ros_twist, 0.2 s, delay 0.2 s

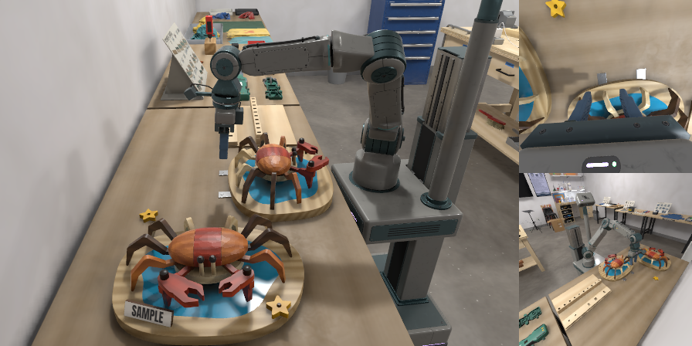R 561 139 138, 8 -1 -100, -8 -100 0, 50. Base. Camera 594 1050 593, -12 -86 -50, -99 14 0

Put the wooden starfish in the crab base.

twist: {linear: {x: 0.164, y: 0.078, z: -0.061}, angular: {x: 0.00, y: -0.08, z: 0.25}}
gripper: {position: 0.053}
cmd_vel: {linear: {x: 0.000, y: 0.000}, angular: {z: 0.00}}
